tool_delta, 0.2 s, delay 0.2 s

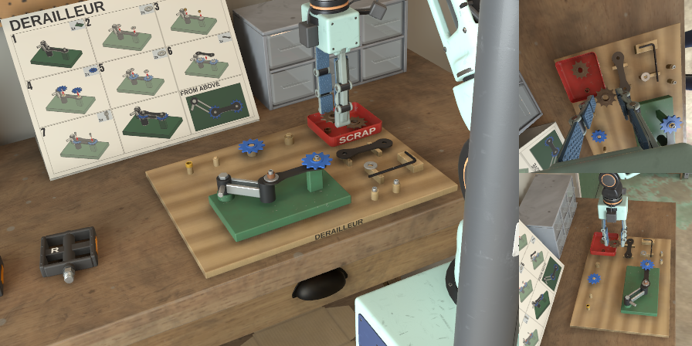R 78 583 1114, 0 100 -1, 40 -1 -92, 47. Base. Camera 1555, -5 53 84, 100 9 0

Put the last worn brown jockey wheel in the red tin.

R562456519501500500492 B500500500
